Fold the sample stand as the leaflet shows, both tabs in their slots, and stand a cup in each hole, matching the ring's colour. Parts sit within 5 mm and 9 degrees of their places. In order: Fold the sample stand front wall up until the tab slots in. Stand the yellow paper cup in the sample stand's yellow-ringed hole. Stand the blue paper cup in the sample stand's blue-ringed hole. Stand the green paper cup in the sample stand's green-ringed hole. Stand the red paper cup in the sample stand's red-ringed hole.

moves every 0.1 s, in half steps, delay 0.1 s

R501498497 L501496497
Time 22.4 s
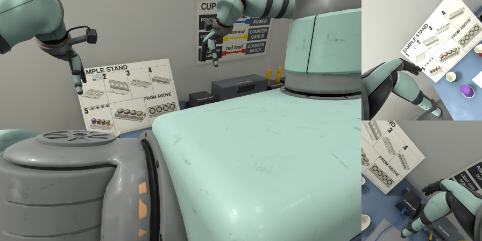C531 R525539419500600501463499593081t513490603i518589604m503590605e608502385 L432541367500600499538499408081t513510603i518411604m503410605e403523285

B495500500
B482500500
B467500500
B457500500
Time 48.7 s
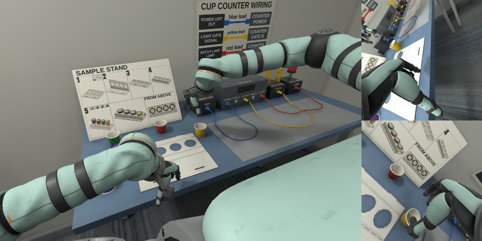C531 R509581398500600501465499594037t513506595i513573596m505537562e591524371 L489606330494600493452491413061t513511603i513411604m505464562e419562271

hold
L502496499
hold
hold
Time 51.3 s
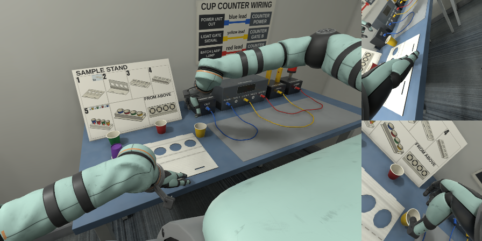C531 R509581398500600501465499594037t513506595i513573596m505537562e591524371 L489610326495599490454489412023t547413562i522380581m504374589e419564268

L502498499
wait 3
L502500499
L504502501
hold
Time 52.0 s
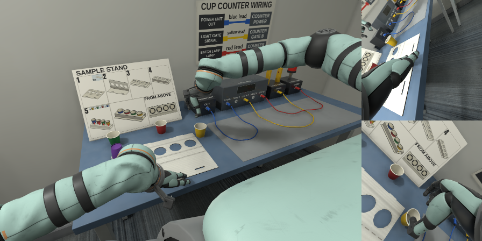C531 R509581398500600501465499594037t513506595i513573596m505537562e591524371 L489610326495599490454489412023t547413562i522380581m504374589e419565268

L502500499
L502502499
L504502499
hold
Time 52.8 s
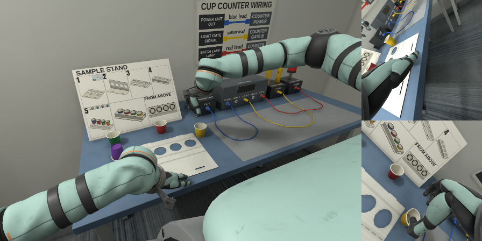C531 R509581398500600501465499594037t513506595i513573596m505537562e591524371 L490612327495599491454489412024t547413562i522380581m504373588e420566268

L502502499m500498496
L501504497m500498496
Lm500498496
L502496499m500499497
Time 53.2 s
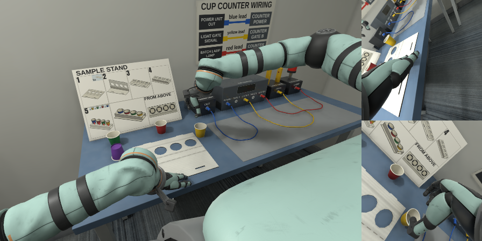C531 R509581398500600501465499594037t513506595i513573596m505537562e591524371 L490613327495599491454490412025t547413562i522380581m504371586e420567267

Lm500502500
Lm500500497
L502498499500500500500m500501497
Lm500500497
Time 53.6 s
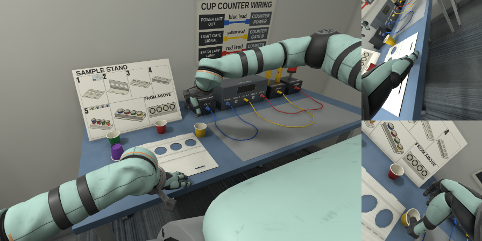C531 R509581398500600500465499594037t513506595i513573596m505537562e591524371 L490612327495599491454490412024t547413562i522380581m503371585e420567268

L501496497m500500501
L501496497497498499500m500499502
L503498497496496495500m500501503
L504500499497494492500m500502503
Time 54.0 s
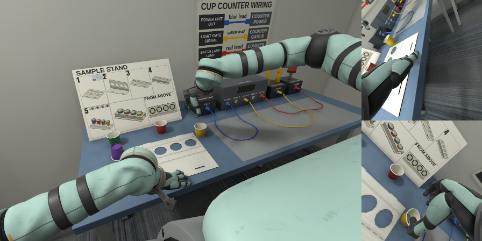C531 R509581398500600501465499594037t513506595i513573596m505537562e591524371 L490612327496599490455489412025t547413562i522380581m503371583e420566268

L506500498497494492500m500499500
L505500496496494493500
L507500496493492492500m500501502
L506498498495494491500m500503503
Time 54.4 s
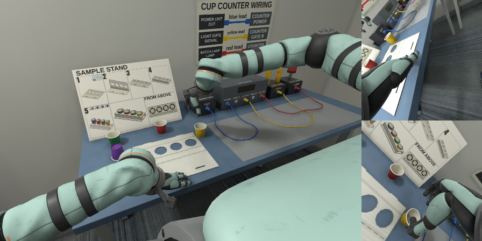C531 R509581398500600501465499594037t513506595i513573596m505537562e591524371 L491613326502599488458490410026t547413562i522380581m504369583e420567267

hold
L501502496m500503503
L498502494
L496500495
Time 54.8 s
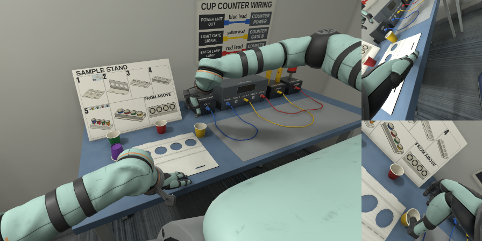C531 R509581398500600500465499594037t513506595i513573596m505537562e591524371 L492613326507599486460490409026t547413562i522380581m504369583e420567266

L496500495
L498500494m499504505
L498500494
L496500495m498505506
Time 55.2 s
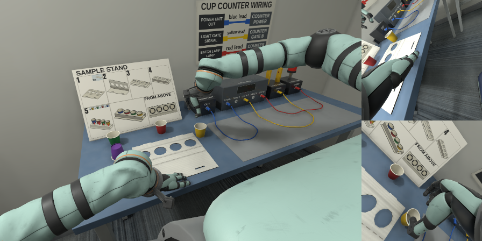C531 R509581398500600501465499594037t513506595i513573596m505537562e591524371 L491613325507599486460490409026t547413562i522380581m505369582e419567264

L496500495m498506507
L496500495
L496502495m498507508
L498502494m498507508
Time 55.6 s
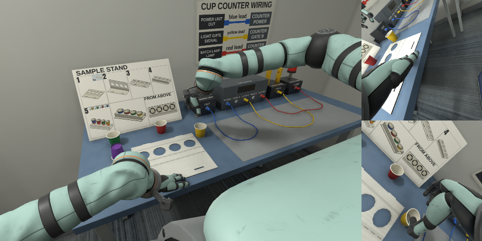C531 R509581398500600501465499594037t513506595i513573596m505537562e591524371 L490613325507599486460490409026t547413562i522380581m504369583e419566263

L498500494m498508509
hold
L499502498m498509509
hold
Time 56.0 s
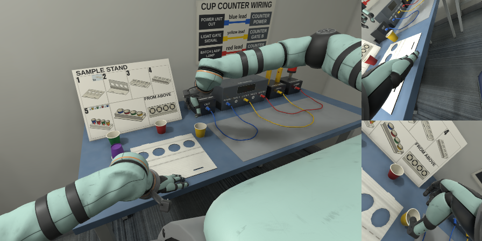C531 R509581398500600501465499594037t513506595i513573596m505537562e591524371 L490613324507599487460491409025t547413562i522380581m504370584e418566262

Lm498509509
Lm497509509
L499502496
Lm497509509
Lm497509510
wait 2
Lm498508509
L499506498m498508508
Lm498509509
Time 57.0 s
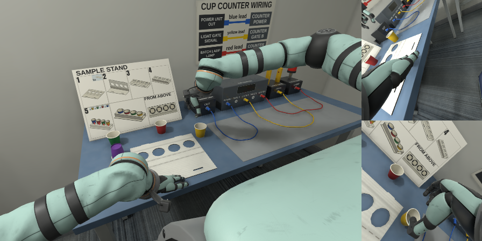C531 R509581398500600501465499594037t513506595i513573596m505537562e591524371 L490613324507599487460491409025t547413562i522380581m504370585e418566262

L499504496494498502500
L499506496
hold
Lm497508507
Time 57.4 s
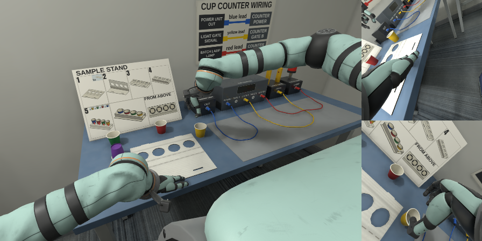C531 R509581398500600501465499594037t513506595i513573596m505537562e591524371 L490613324507599488460492409024t547413562i522380581m504371586e418566262

L499506496m497508507
Lm497508507
Lm497508506
Lm497507505
Lm497507505
R499502498 Lm497508506
R495508497 Lm497506505
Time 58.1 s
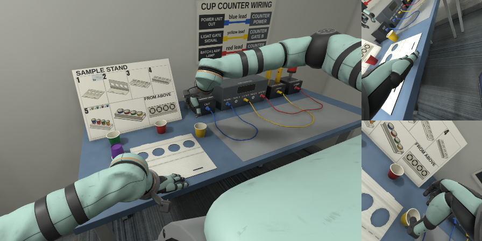C531 R509581398500600500465499594037t513506595i513573596m505537562e591524371 L490613324507599487460491409025t547413562i522380581m504370584e418566262

R491518499t500501500i500498500 Lm497505504
R485526501t500505500i500494500m500500499 Lm497508509
R483530499t500501499i500499500m500500501
R483530499t500504500i500496500m500500499
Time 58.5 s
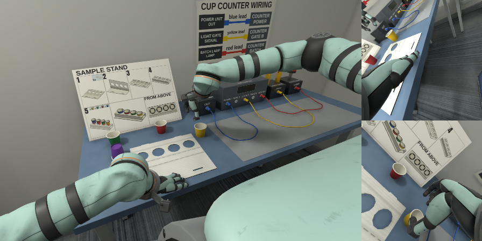C531 R507585398500600500465500594034t513507595i513571596m505537562e589526371 L489613324507599487460491409025t547413562i522380581m504370582e418566262

R484532501t500499498i500501497m500500501 Lm497509510
R486532503t500501498i500501499
R486532503t500505499i501496499m500500499
R488534502t500499499i500499498m500500499 Lm497508509
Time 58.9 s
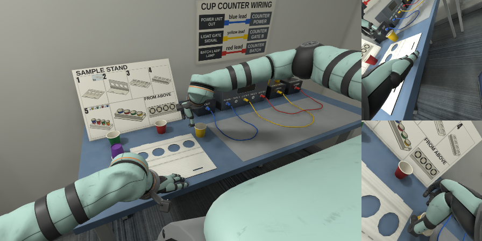C531 R503593399500600500465500594032t513509593i513570594m505537563e584531371 L489613324507599487460491409025t547413562i522380581m504370584e418566262

R494534500t500501499i500499500
R498534501t500506498i500495499m500500499 Lm497510510
R501536502t500500499i500500499m500500501
R502536499t500503499i500496498m500500499
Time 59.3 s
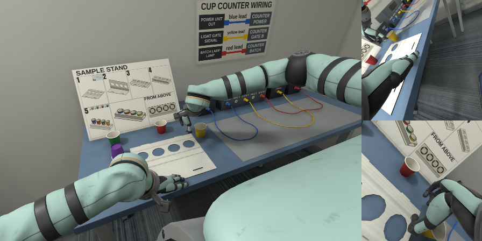C531 R501601399500600500465500594028t513512592i513567593m505537561e581536370 L489613324507599487460491409025t547413562i522380581m504370584e418566262

R504532499t500498499i500502499m500500501 Lm498510510
R502524499t499497499i499503499
R499514498
hold
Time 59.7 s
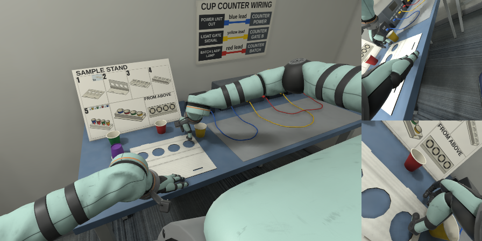C531 R501608399500600500465499594027t513512591i513567592m505537562e581541370 L490613324507599487460491409025t547413562i522380581m504371585e418566262

Rt500499500i500501500 Lm498510510
hold
Lm498511511
hold
hold
R501498502
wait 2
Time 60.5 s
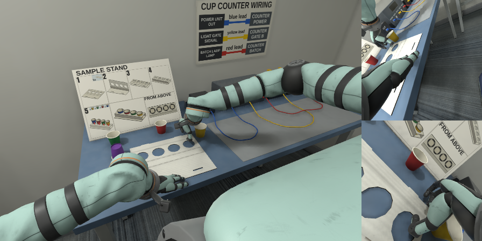C531 R501609400500600501465499594030t513510591i513569591m505537562e580542370 L489613324507599488460491409025t547413562i522380581m504371585e418566262

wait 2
R501500497
hold
R500500500 Lm497511511
R500500500
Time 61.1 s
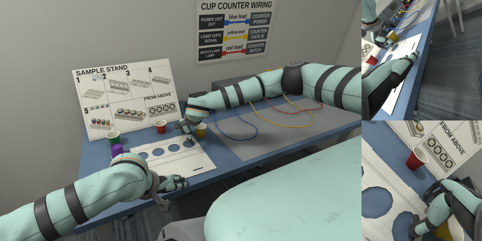C531 R501610399500600500465499594030t513510591i513569591m505537562e580542370 L489613324507599488460491409025t547413562i522380581m504371585e418566262

R501502497e491492499
R501502497
Lm498510510
R502502499
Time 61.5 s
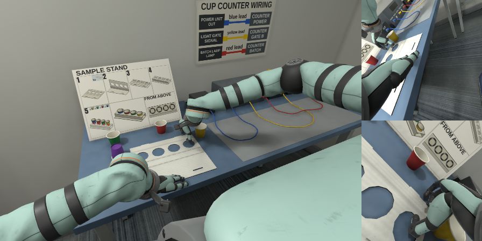C531 R501610399500600501465499594030t513510591i513569591m505537562e579541370 L489613324507599488460492409025t547413562i522380581m504371586e418566262

R502502499
R501502497 Lm498510510
R501502497 Lm498510509
R502502499
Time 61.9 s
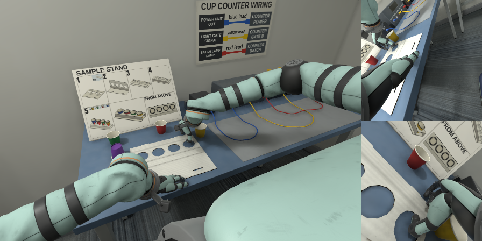C531 R501611399500600501465499594030t513510591i513569591m505537562e579541369 L489613324507599488460492409025t547413562i522380581m504371585e418566262

R502502499 Lm498511510
hold
hold
R502498499 L502498499500500500500
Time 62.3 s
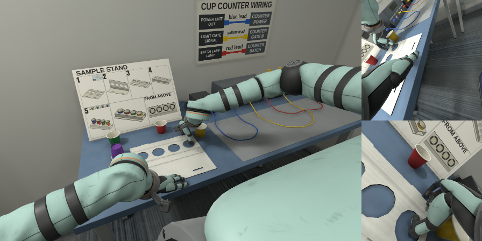C531 R501612399500600501465499594030t513510591i513569591m505537562e579542369 L490613324507599487460491409025t547413562i522380581m504371585e418566262

Lm498511511
L499500498m498510509
hold
Lm499507506
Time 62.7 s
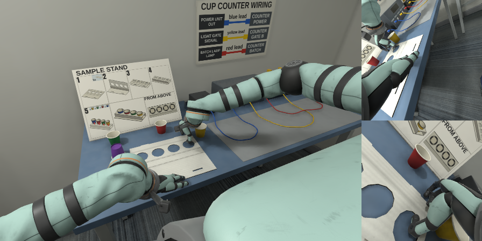C531 R501612399500600501465499594030t513510591i513569591m505537562e579542369 L490612325508599489460493409023t547413562i522380581m503374589e418566261

hold
R501498497
Lm499505505
Rt501505500i501495500 Lm499504504
R501500497
Lm500504504
Rt500504500i500495501
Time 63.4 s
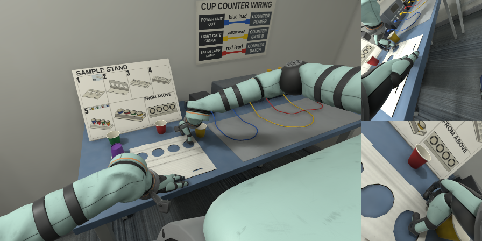C531 R501612399500600501465499594025t513513591i514565591m505537562e579542369 L490612324508599489460493409023t547413562i522380581m503374588e418566261

Lm500503503
Rt500498500i500495500
Rt500499500i500499500 Lm500502502
R502500499t500502499i500497499m500500498
Rt500504499m500500497
Rt500505499i500496499 Lm499502502
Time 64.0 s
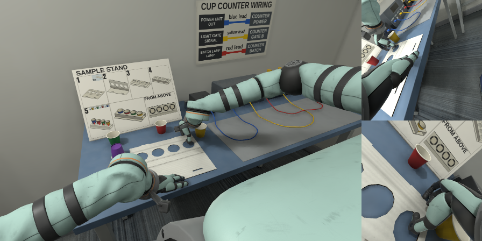C531 R501612399500600501465499594023t513514591i514562591m505537562e579542369 L489612324508599489460493409024t547413562i522380581m504373587e418566261

Rm500500497
Ri501495499 Lm499501502
Rm500500497
Lm500501501
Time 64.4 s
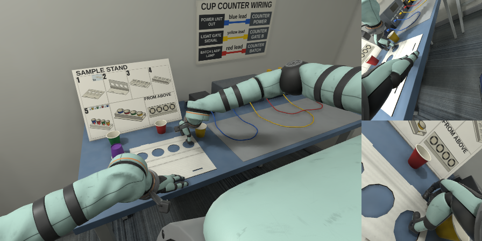C531 R501612399500600501465499594022t513515591i514562591m505537558e579542369 L489613324508599488460492409024t547413562i522380581m503372587e418566261

hold
Rt500503499m500500498
hold
R502496499503500501500
R502494499505500503500 Lm499500499
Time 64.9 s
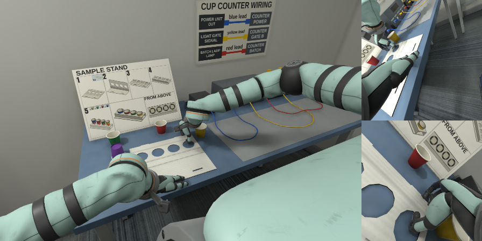C531 R501612399499600501465499594022t513515591i514562591m505537555e579542369 L489612324508599489460493409024t547413562i522380581m504373588e418566261

R502490499509500503500 Lm499500499
R501484497515502506500 Lm499500498
R503480497517500507500e501480502 Lm499500498
R504480494517500507500e496476501 Lm499500498
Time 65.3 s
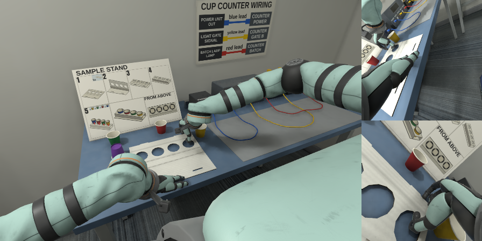C531 R501610399496599509466490593022t513515591i514562592m505537555e580541370 L489612324508599489460493409024t547413562i522380581m504373588e418566261

R501480491516500505500e485464499 Lm499500497
R501480491516500505500e468440494 Lm500499497
R501482489517500507500e453424484 Lm500499496
R502482489517500507500e438416472 Lm499501498
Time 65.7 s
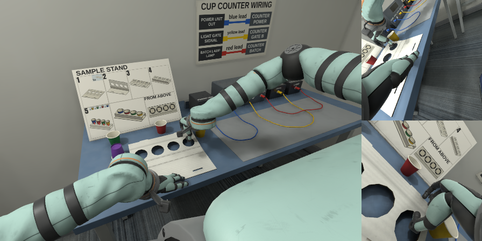C531 R501606398491597522467476591022t513515591i514562592m505537555e577531369 L490613324508599488460492409024t547413562i522380581m504372585e418566261

R502482489516500505500e423418459 Lm499500498
R506482492516500505500e414428447
R508482497516502503500e422444444 Lm499500500
R506484498511502502500e437466452
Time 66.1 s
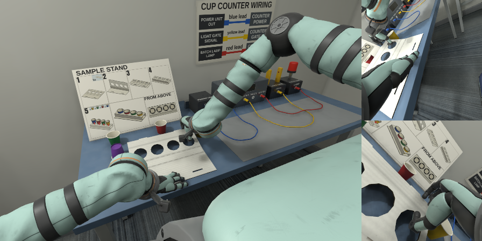C531 R501603397486593534468463587020t513516590i514560591m505537555e561514361 L489613324508599488460492409024t547413562i522380581m503371582e418566262

R504488499507500502500t500503500i500497500m500501499e462482469 Lm500500503
R504492499504500501500t500503500i500497500
Rt501503500i500497501m500500508 Lm501500502
Rt501504500i500496501 Lm501501502
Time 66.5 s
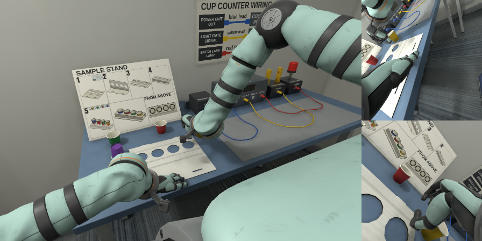C531 R502601397485591539468458585014t513520590i515555591m505538554e553508354 L489613324507599488460492409025t547413562i522380581m503370584e418566262

Rt501504501i500496501 Lm501500501
Rt501504500i501495500 Lm501501502
Rt501504500i501495500
Rt500503500i500495500
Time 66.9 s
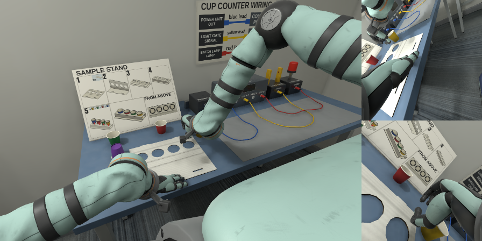C531 R502601397485591539468458585007t515524590i515551592m505537562e552508354 L489613324508599488460492409025t547413562i522380581m504370584e418566262

Rt500503500i500495500
Rt500503500i501495500
Rt500503500i501495500
Rt500504500
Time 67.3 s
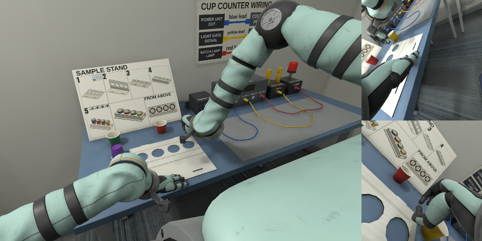C531 R502601397485591539468458585000t515528591i516545592m505537562e552508354 L489613324508599488460492409025t547413562i522380581m504370585e418566262

R501496497498500501500t500498500i499509500
R497494497496500499500t499491500i498515499 Lm500502502
R490494495491500497500t499485500i498519499
R484494491485500494500t498485501i497519500
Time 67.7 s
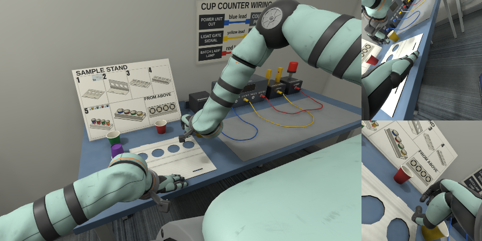C531 R501601396486592537468461586009t514524591i515554592m505537562e553508354 L489613324508599488460492409025t547413562i522380581m504370585e418566262

R482490489480500492500t499484505i498518506 Lm500503503
R479490488480500492500t499485510i499518512
R479490488481500494500t500483512i500515512e508500506
R479490488481500494500t502483507i500512506e511504509
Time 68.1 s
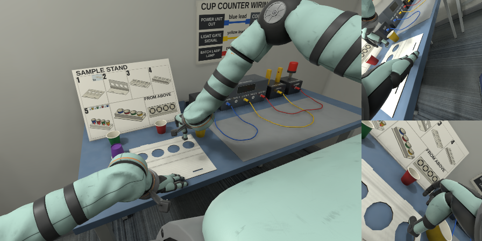C531 R496600394492597524466475591041t513505599i512578601m505537562e553506353 L489613324508599488460492409025t547413562i522380581m504371585e418566262

R480490490480500492500t501489502e506506506 Lm500503503
R479490488480500492500t499495500i500504499e508514510
R480492486479500494500t498497499e508516512 Lm499503504
R481490487479500494500t499498500e500516506
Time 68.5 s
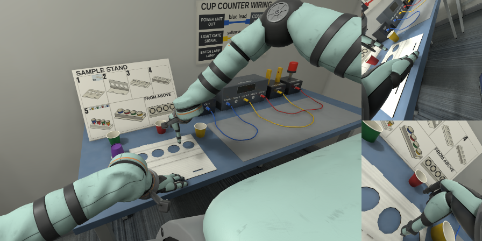C531 R491598391497600509466491594059t513491603i512588604m505537562e555507355 L489612324508599488460492409024t547413562i522380581m504372586e419566261

R480492490481500494500 L502498499
R480488490481500494500
R484498489481498494500 Lm500502502
R482500491485498494500 Lm500502502
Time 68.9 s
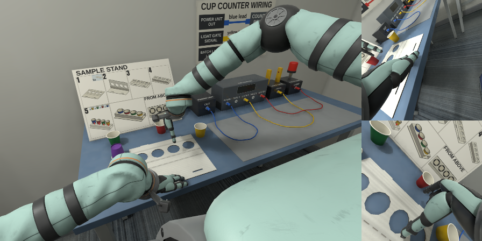C531 R486597389503600493466507594061t513489603i512589604m505537562e554510356 L489613324508599488460492409024t547413562i522380581m503372586e419565261

R487508492488500496500
R491514492
R496522495
R497524497
